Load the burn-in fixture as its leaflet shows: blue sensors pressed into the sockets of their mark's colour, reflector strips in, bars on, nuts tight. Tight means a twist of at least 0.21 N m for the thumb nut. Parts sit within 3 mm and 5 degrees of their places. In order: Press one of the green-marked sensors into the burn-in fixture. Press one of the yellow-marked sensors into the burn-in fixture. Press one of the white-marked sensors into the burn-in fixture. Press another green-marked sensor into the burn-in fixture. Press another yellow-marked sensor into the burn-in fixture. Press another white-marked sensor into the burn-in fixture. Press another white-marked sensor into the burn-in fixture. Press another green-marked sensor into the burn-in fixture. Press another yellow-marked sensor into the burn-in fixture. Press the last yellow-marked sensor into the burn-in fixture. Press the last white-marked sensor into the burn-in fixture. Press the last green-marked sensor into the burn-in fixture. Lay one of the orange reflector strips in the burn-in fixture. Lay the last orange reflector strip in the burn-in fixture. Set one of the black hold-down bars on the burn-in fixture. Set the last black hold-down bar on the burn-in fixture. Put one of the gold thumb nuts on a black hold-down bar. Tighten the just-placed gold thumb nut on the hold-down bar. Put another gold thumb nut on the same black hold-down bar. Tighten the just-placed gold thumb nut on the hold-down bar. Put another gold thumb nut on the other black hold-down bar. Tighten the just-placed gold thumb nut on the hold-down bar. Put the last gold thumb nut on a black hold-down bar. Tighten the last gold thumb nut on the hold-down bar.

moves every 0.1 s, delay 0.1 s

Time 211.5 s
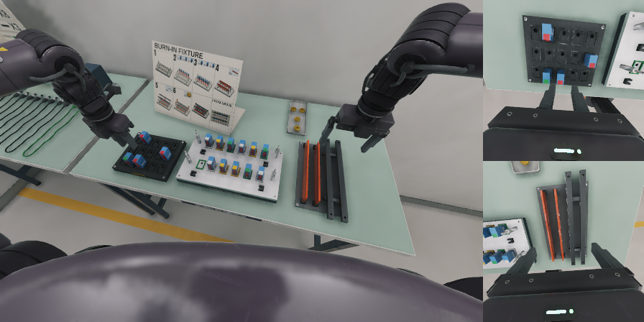C556 R575601332499600500597501477110e613512269 L402614342501600500597499477031e378531273

L482521500
L490521500501500501500
L496518500
L500514500
L501509499e501506504
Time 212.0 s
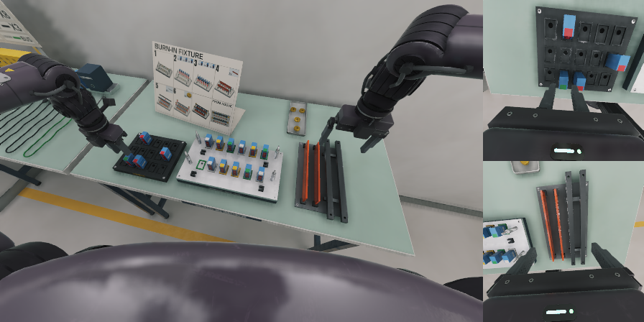C556 R575601331499600500597501477110e613512269 L393626342500600500597500477031e377535273

L501506498
hold
hold
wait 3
L502498499
hold
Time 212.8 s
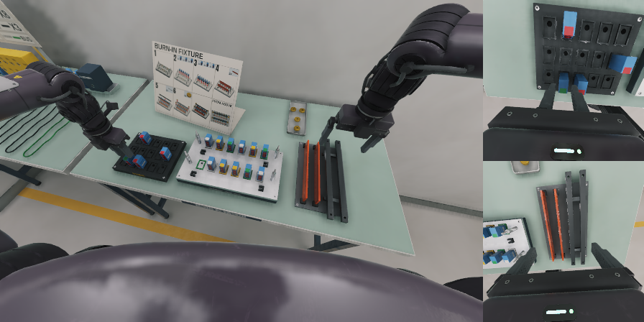C556 R575601331499600500597501477110e613512269 L393629343500600500597500478031e377536273

hold
hold
L501501499
L501503498
L500506498
L500509499
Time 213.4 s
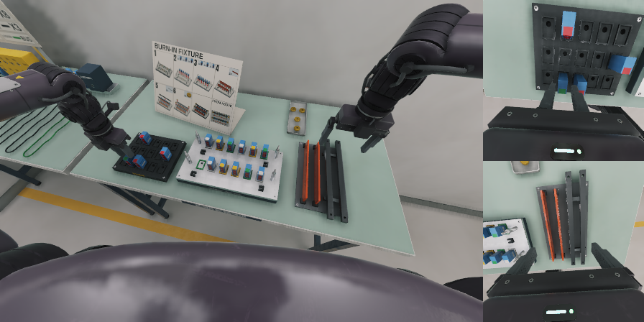C556 R575601331499600500597501477110e613512269 L393629343500600500597500477031e377536273

L500510499e502506506
L501510498e501507504
L500509498500500500500e502504505
L501506499e502502505
L501503499
